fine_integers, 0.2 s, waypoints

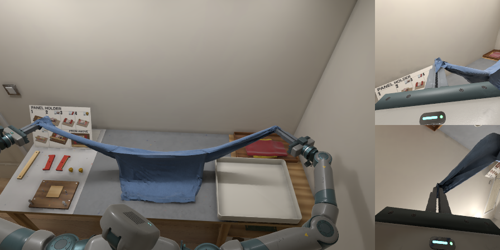R 741 -620 431, 83 54 -14, -54 84 0, 6. L 720 640 430, 87 -48 -13, -49 -87 0, 3. Base. Camera -176 -174 1349, 71 3 -70, 6 -100 2
74117,-62023,43124,-4893,16621,4232,640,71986,63991,43043,20765,-5402,18138,288,0,0,0

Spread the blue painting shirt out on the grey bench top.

74148,-62078,43116,-4854,16619,4214,613,72004,64003,43046,20764,-5380,18138,151,6,-15,-1
